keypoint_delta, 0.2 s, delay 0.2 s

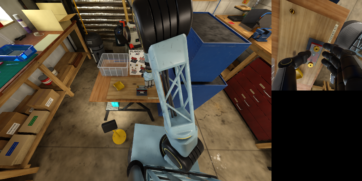R 113 706 574, 0 100 0, 27 0 -96, 36, tips 0 -31 176, 30 28 178, 0 28 178, -30 28 178. Camera 870, 0 82 57, 100 0 0

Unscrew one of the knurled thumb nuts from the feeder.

R502522501499499504502499496t500500501i500500500m500500500r500500500
